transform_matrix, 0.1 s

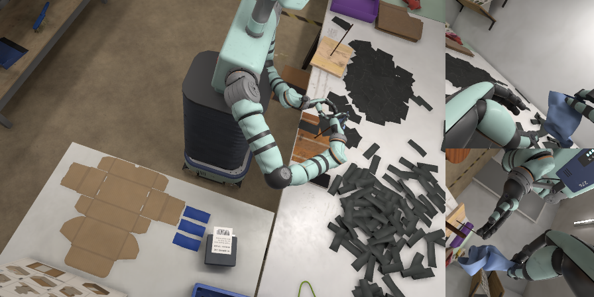R 493 -74 1032, 58 81 -11, -77 59 25, 0, tips 13 35 105, 19 44 106, 3 36 105. L 456 -33 968, 85 -51 -14, -52 -85 -3, 36, tips 13 -15 104, 18 -63 105, 4 -65 105. Base. Camera 89 -830 1992, -4 42 -91, 95 29 10
right matrix: -0.269 -0.771 0.577 0.493 0.056 0.585 0.809 -0.074 -0.962 0.250 -0.114 1.032; gripper: 0.000; thumb: 0.013 0.035 0.105; index: 0.019 0.044 0.106; middle: 0.003 0.036 0.105
left matrix: 0.106 -0.519 0.848 0.456 -0.101 -0.854 -0.510 -0.033 0.989 -0.032 -0.143 0.968; gripper: 0.036; thumb: 0.013 -0.015 0.104; index: 0.018 -0.063 0.105; middle: 0.004 -0.065 0.105
base: 0.000 0.000 0.000

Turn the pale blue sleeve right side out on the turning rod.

right matrix: -0.388 -0.714 0.583 0.500 0.149 0.576 0.804 -0.074 -0.910 0.398 -0.117 1.035; thumb: 0.014 0.048 0.101; index: 0.017 0.034 0.103; middle: 0.003 0.035 0.104
left matrix: 0.103 -0.518 0.849 0.453 -0.101 -0.855 -0.509 -0.032 0.989 -0.033 -0.141 0.981; gripper: 0.034; thumb: 0.013 -0.015 0.105; index: 0.017 -0.063 0.105; middle: 0.004 -0.063 0.105
